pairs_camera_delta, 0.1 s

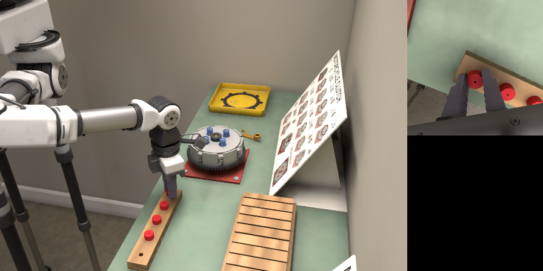R -84 139 1007, 3 85 53, 42 47 -78, 20. Base. Camera 685, -3 -85 -53

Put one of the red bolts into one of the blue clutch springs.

position x=+1 y=-18 z=-10 rotation rx=-0.2 ry=-4.0 rz=-2.5 grip=-20
